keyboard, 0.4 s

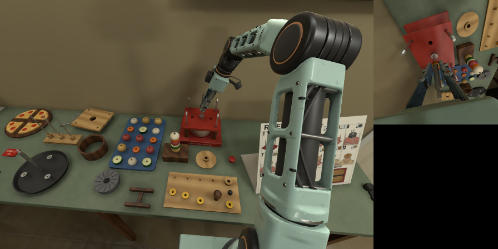R 80 510 613, -32 95 4, -11 1 -99, 21. Base. Head 4 46. Camera 706, 0 72 69, 100 0 0

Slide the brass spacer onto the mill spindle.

> a1 f36 x10
